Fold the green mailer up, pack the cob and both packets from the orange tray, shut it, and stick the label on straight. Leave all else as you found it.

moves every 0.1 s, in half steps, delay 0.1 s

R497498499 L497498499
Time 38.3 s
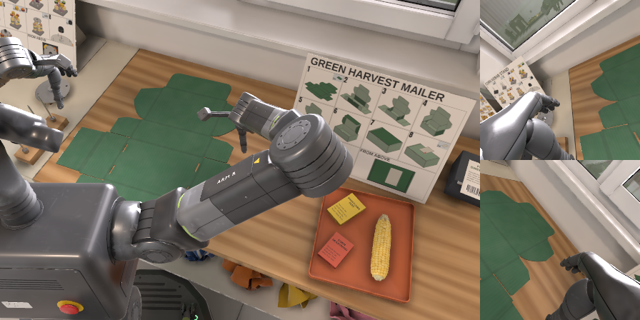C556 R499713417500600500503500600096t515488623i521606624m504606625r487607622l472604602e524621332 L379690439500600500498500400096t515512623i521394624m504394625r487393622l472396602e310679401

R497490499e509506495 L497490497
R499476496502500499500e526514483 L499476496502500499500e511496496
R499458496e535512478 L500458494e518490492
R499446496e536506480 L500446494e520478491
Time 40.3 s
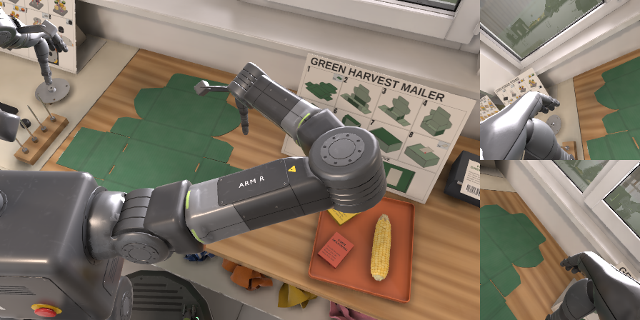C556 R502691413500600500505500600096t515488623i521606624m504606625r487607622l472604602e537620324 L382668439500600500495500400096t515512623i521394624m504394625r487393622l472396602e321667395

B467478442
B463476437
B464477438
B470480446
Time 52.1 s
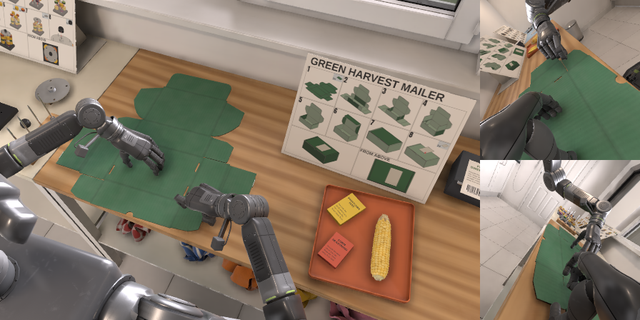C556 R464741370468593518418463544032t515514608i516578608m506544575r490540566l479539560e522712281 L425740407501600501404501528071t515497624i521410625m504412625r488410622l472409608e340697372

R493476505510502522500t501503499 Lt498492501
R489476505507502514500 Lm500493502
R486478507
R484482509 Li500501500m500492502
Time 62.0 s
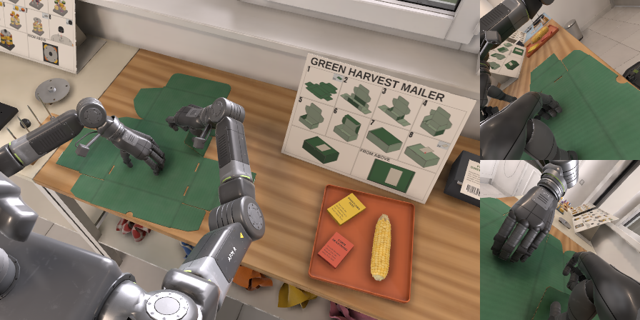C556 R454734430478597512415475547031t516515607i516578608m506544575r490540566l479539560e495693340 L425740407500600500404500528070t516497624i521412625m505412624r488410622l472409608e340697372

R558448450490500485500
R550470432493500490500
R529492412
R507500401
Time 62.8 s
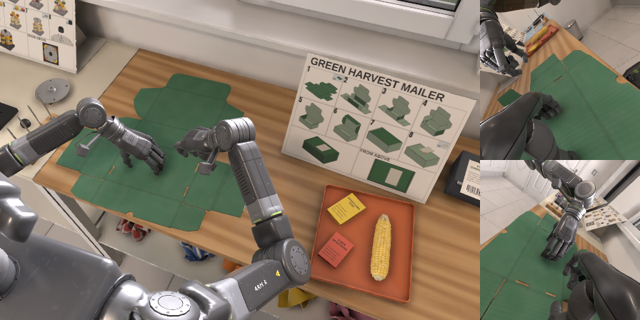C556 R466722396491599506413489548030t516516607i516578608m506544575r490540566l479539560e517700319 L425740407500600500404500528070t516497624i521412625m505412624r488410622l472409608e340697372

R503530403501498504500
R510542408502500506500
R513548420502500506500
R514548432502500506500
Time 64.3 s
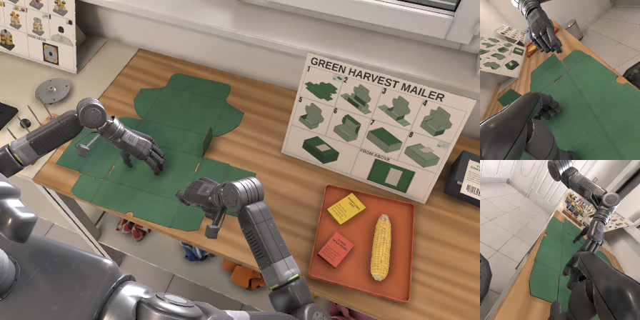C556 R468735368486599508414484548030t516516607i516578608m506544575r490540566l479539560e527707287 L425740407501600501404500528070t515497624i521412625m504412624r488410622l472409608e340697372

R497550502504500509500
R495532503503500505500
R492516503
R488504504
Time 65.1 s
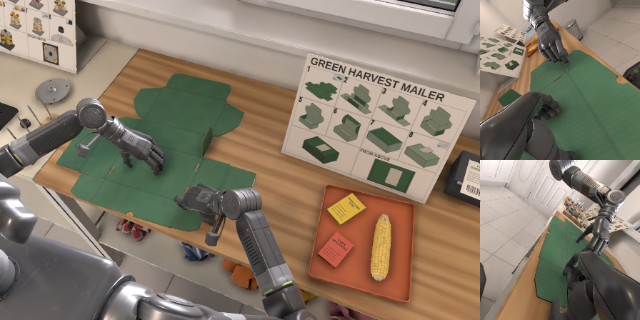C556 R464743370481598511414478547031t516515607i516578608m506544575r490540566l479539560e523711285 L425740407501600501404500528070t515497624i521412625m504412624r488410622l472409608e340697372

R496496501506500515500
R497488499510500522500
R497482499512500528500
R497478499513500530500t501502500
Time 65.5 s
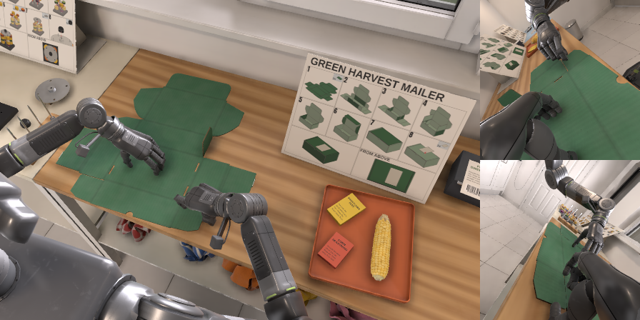C556 R464742370470594516417466545032t515514607i516578608m506544575r490540566l479539560e523711282 L425740407501600501404500528070t515497624i521412625m504412624r488410622l472409608e340697372

R496478501513500525500
R492478503510500518500t501503499
R487476506
R485478506
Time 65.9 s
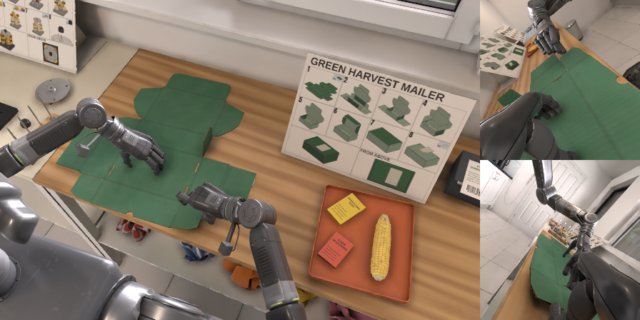C556 R464737370457587524424451541032t516514608i516578608m506544575r490540566l479539560e521712277 L425740407501600501404500528070t515498624i521412625m504412624r488410622l472409608e340697372

R486482507
R489482505t500499500
R489482505
R489482505
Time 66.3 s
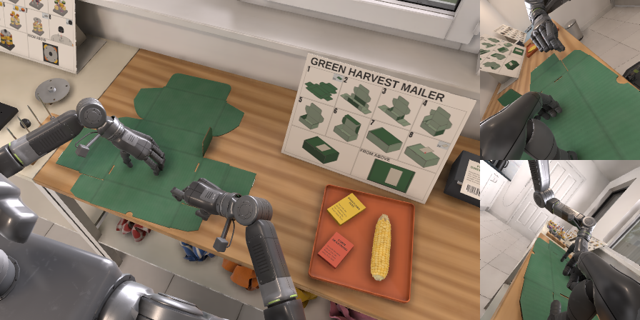C556 R461733371456587524424450541030t516516607i516578608m506544575r490540566l479539560e521713279 L425740407501600501404500528070t515497624i521412625m504412624r488410622l472409608e340697372

R486484507
R483486507498500497500
R480488509495500493500
R478488510492500488500
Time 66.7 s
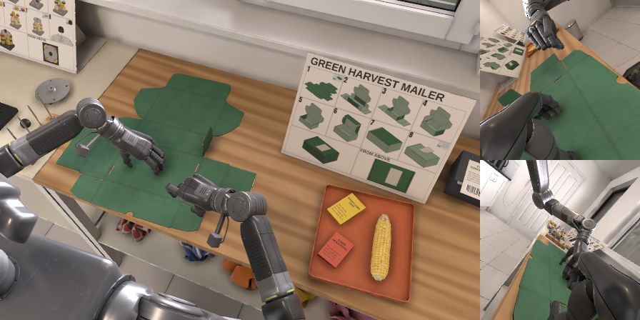C556 R458730372457587523423451541030t516516607i516578608m506544575r490540566l479539560e521712281 L425740407501600501404500528070t515497624i521412625m504412624r488410622l472409608e340697372

R472490512491500484500
R467490513491500480500
R464492515490500478500
R464494515489500481500
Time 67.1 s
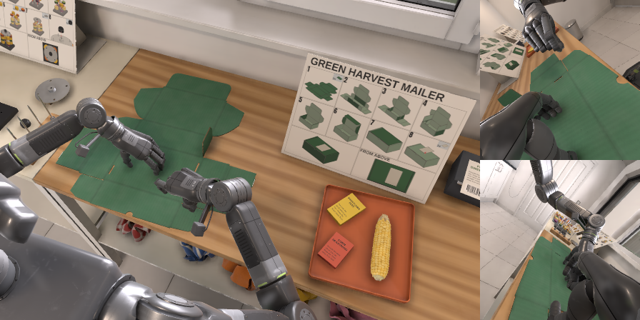C556 R452728374469593517418464544030t516516607i516578608m506544575r490540566l479539560e521712290 L425740407501600501404500528070t515497624i521412625m504412624r488410622l472409608e340697372

R463498516493500486500
R460504516495500489500
R457512515
R456518513
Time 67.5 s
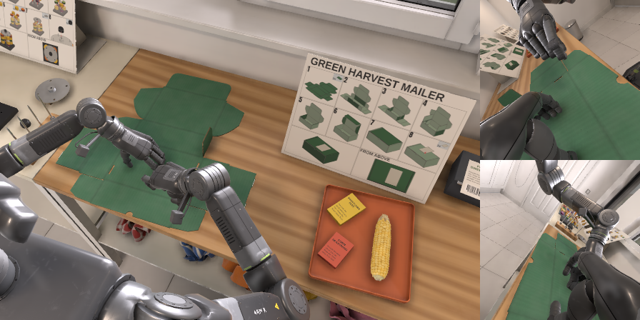C556 R445728377478597512415475546030t516516607i516578608m506544575r490540566l479539560e516711301 L425740407501600501404500528070t515497624i521412625m504412624r488410622l472409608e340697372

R462526512502500503500
R468532510503500508500
R477538509504502509500
R482538505504502509500
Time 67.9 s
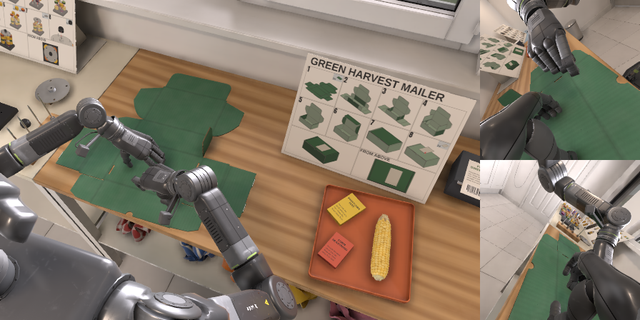C556 R436734379475596513416472546030t516516607i516578608m506544575r490540566l479539560e511714303 L425740407501600501404500528070t515497624i521412625m504412624r488410622l472409608e340697372

R489536505505500507500
R495526503
R514478500496500491500
R534430493489500481500
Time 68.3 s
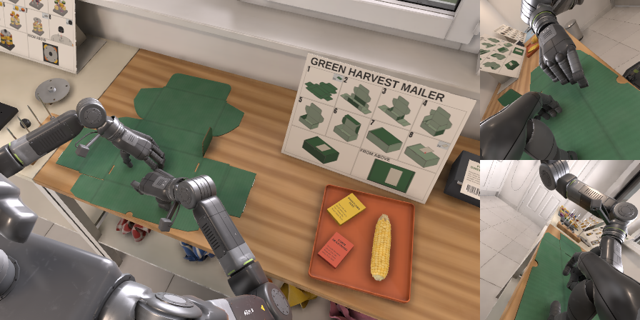C556 R434740380472595515417469545030t516516607i516578608m506544575r490540566l479539560e508717300 L425740407501600501404500528070t515497624i521412625m504412624r488410622l472409608e340697372

R553410492487500475500
R566422493489500476500
R585448500491500484500
R601476506494500492500
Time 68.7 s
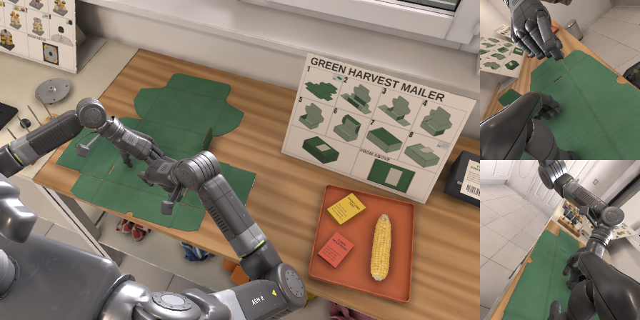C556 R444725378487599508413485547030t516516607i516578608m506544575r490540566l479539560e515709308 L425740407501600501404500528070t515497624i521412625m504412624r488410622l472409608e340697372

R611494513
R610504519
R607510518
R605518515
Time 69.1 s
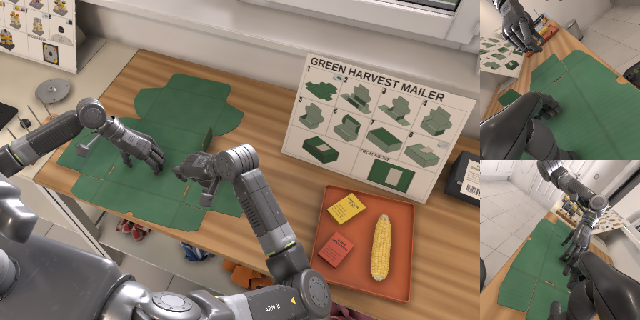C556 R469723380490599506413489548030t516516607i516578608m506544575r490540566l479539560e526702303 L425740407501600501404500528070t515497624i521412625m505412624r488410622l472409608e340697372

R602532514499500503500
R593544516501500504500
R585548517503500505500
R572544516503500505500
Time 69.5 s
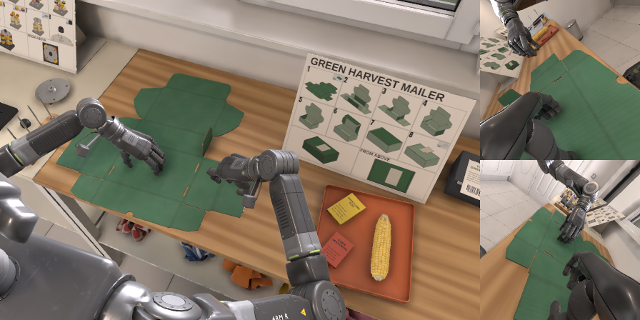C556 R490730382488599506413486547030t516516607i516578608m506544575r490540566l479539560e531699297 L425740407501600501404500528070t515497624i521412625m505412624r488410622l472409608e340697372

R546530510
hold
hold
hold
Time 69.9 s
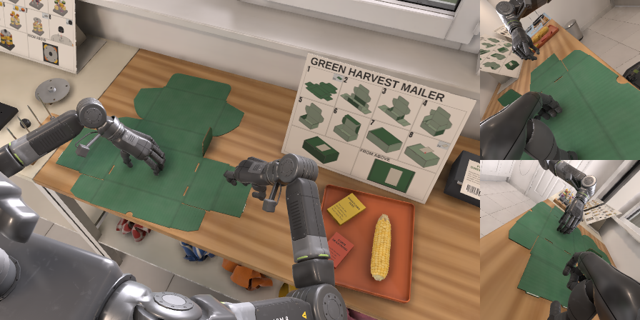C556 R498735383485599508413484547030t516516607i516578608m506544575r490540566l479539560e532700296 L425740407501600500404500528070t516497624i521412625m505412624r488410622l472409608e340697372

hold
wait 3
R465500478
R430500456
R414502445
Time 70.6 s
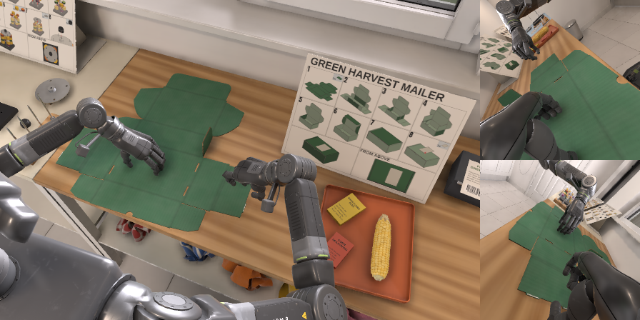C556 R496735382486599508413484547030t516516607i516578608m506544575r490540566l479539560e532700294 L425740407501600500404500528070t516498624i521412625m505412624r488410622l472409608e340697372

R414504450501500502500
R414510457501500504500
R420516468502502506500
R436526478502500506500
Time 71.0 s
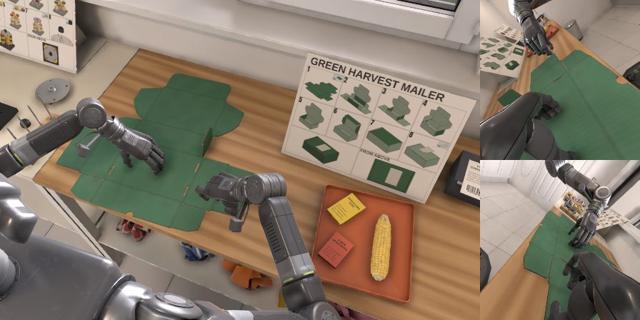C556 R478736371485599508413483547030t516516607i516578608m506544575r490540566l479539560e530704287 L425740407501600501404500528070t515497624i521412625m504412624r488410622l472409608e340697372

R458536488502500506500
R479534498503500505500
R487528502503500505500
R491516504
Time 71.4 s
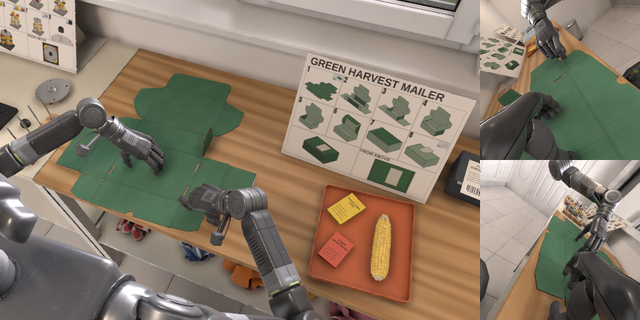C556 R467742368481598510414479547030t516516607i516578608m506544575r490540566l479539560e526708284 L425740407501600501404500528070t515497624i521412625m504412624r488410622l472409608e340697372

R489506505
R485504506
R483504507t500499500
R487504506
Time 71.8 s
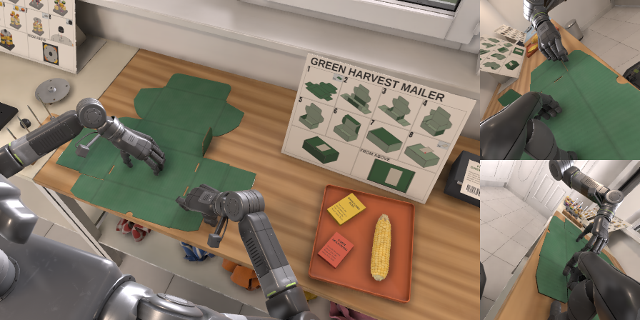C556 R465743369481597511415477547030t516516607i516578608m506544575r490540566l479539560e524710284 L425740407501600501404500528070t515497624i521412625m504412624r488410622l472409608e340697372

hold
hold
hold
R497502502501500504500t500501500
R495500503503500508500
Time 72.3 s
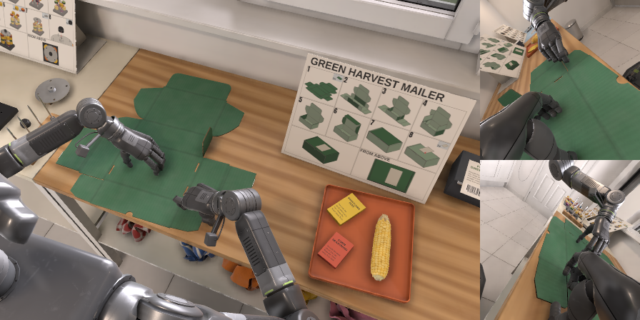C556 R464743370481597511415478547031t516515607i516578608m506544575r490540566l479539560e524710285 L425740407501600501404500528070t515497624i521412625m504412624r488410622l472409608e340697372

R495498503504500509500
R495496503505500511500
R495494503505500514500t500502499
R495492503505500514500t500503499
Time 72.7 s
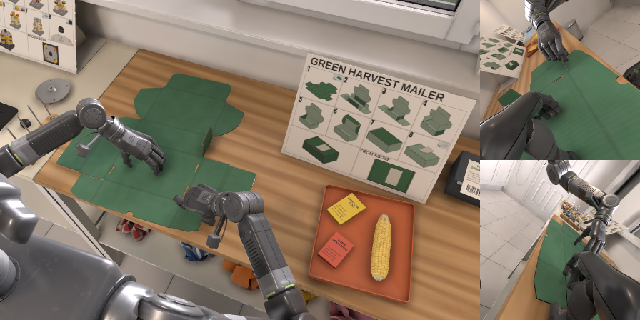C556 R464742370476596514416472546032t516514608i516578608m506544575r490540566l479539560e524710283 L425740407501600501404500528070t515498624i521412625m504412624r488410622l472409608e340697372

R495490503507500514500
R495488503509500516500
R493488505507500517500t500504498
R493488505507500517500
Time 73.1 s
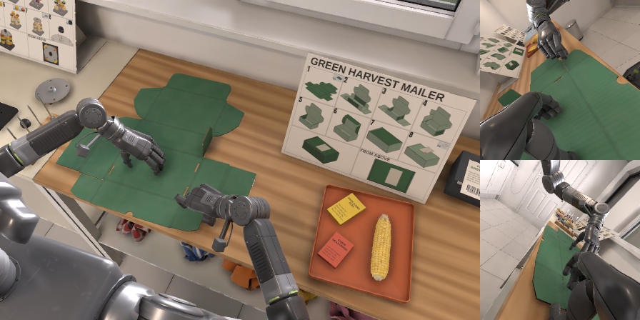C556 R464741370466592519419462544032t516514608i516578608m506544575r490540566l479539560e523711280 L425740407501600501404500528070t515498624i521412625m504412624r488410622l472409608e340697372

R493488505506500513500t500504498
R493488505504500509500
R492488506503500508500t499503499
R492488506505500507500
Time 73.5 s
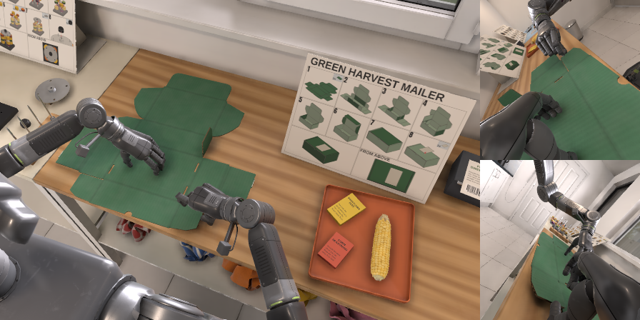C556 R464738370459588522423453542030t516516607i516578608m506544575r490540566l479539560e522712278 L425740407501600501404500528071t515498624i521412625m504413624r488410622l472409608e340697372

hold
hold
hold
R490496507t498502499
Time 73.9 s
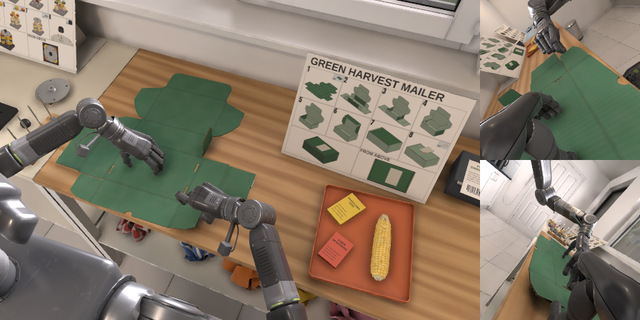C556 R463737370457587524424450541030t517516607i516578608m506544575r490540566l479539560e522712277 L425740407501600501404501528071t515498624i521412625m504413624r488410622l472409608e340697372

R490492507
R488490508
R488490508
R486486507
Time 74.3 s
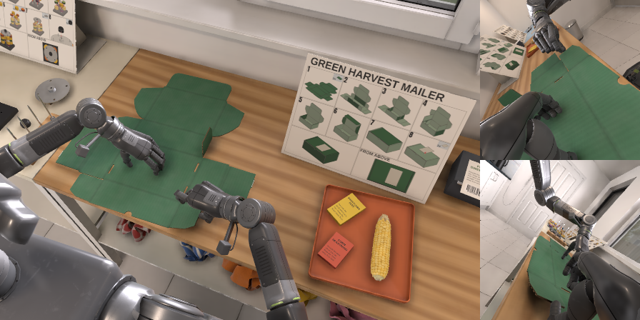C556 R463735370457587524424450542030t516516607i516578608m506544575r490540566l479539560e522712278 L425740407501600501404501528071t515498624i521413625m504413624r488410622l472409608e340697372

R484486509499500503500
R480486509
R476486511
R473488514500500500500
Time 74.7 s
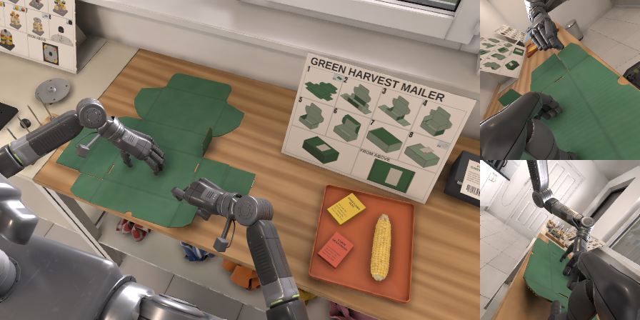C556 R461732370456587524424450542029t516516607i516578608m506544575r490540566l479539560e523712279 L425740407501600501404501528071t515499624i521413625m504413624r488410622l472409608e340697372

R470492513498500497500t498501500
R469494514495498493500
R466496514494498492500t498499500
R461500517493498486500
